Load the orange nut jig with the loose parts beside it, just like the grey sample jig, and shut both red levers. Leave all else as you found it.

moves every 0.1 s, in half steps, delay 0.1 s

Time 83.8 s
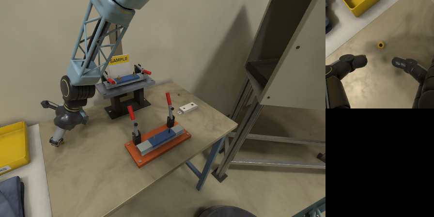C538 R396631361453588503508501600049t500463659i530620661m500535662r470624657e502483341

R455534501511506508500i500503497
R473526501i500503497
R491516504i500503497
Ri500507494
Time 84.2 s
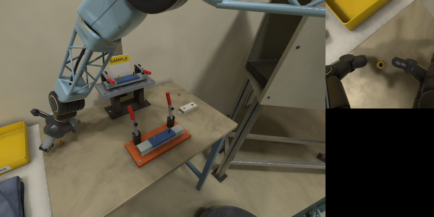C538 R386638361449585511512495599049t500463659i530618663m500535662r470624657e497495331

hold
Ri500508493
Ri500503497
R505502503t500503499m500497499
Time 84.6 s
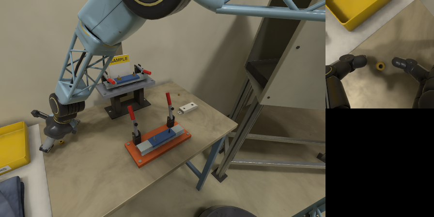C538 R385639361448585511512494599049t500463659i530624658m500535662r470624657e497496331

R513506505t500505499m500496499
R519514506m500496499
R519520506m500497499
R515524505t500502499m500494499
